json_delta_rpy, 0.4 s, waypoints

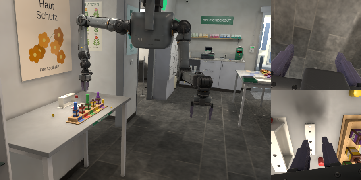R 128 -531 1021, 10 2 -99, -12 99 0, 28. L 465 420 1026, 0 0 -100, 0 -100 0, 94. Base. Camera 1745 386 1473, -93 -27 -24, -29 96 3

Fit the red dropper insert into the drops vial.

{"right": {"position": {"x": -40.2, "y": -153.6, "z": -46.2}, "rotation": {"roll": 0.6, "pitch": -6.1, "yaw": 11.1}}, "left": {"position": {"x": 0.0, "y": 0.0, "z": -0.1}}}
